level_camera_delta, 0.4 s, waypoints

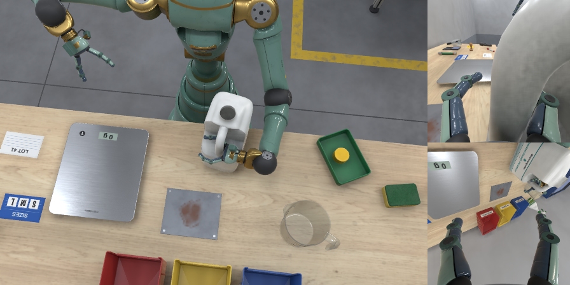R -300 846 517, 49 70 -51, 86 -50 14, 83, tips 0 -50 96, 0 49 97. L -26 986 360, -96 0 27, 27 0 96, 43, tips 0 29 97, 0 -25 97. Camera 2046, 0 94 35, 100 0 0

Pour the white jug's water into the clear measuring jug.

R500500500 L495501502500500500506t500501500i500495500
